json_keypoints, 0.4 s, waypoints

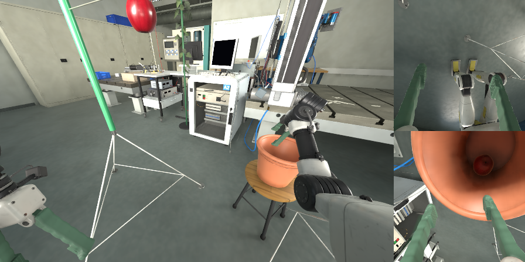R 800 -624 693, 45 -5 -89, -74 54 -40, 92. L 501 228 727, -22 -20 -95, -9 -97 22, 124. Camera 321 -25 1083, 83 -24 -50, -28 -96 0
{"right": {"points": [745.5, -618.0, 800.1, 840.9, -653.9, 715.7, 758.3, -594.0, 670.6]}, "left": {"points": [527.1, 251.9, 841.7, 494.5, 157.9, 743.4, 506.9, 297.7, 711.0]}}

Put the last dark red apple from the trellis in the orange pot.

{"right": {"points": [745.9, -497.6, 863.5, 867.9, -539.1, 821.8, 782.3, -512.4, 733.9]}, "left": {"points": [527.0, 251.9, 841.8, 494.4, 157.9, 743.4, 506.9, 297.7, 711.1]}}
